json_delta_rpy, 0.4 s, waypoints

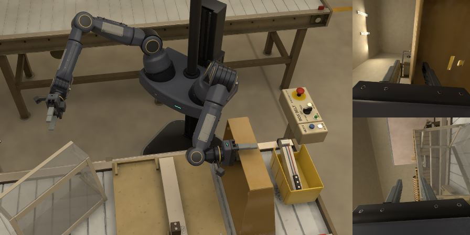R 724 -200 331, 80 59 1, 1 1 -100, 40. L 375 548 368, -68 73 0, 0 0 -100, 50. Camera 1305 833 1628, -54 -37 -76, -59 81 2

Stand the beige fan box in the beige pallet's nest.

{"right": {"position": {"x": 0.3, "y": -0.1, "z": -0.2}}, "left": {"position": {"x": -7.3, "y": 3.1, "z": -0.6}, "rotation": {"roll": 0.0, "pitch": 0.1, "yaw": 2.0}}}
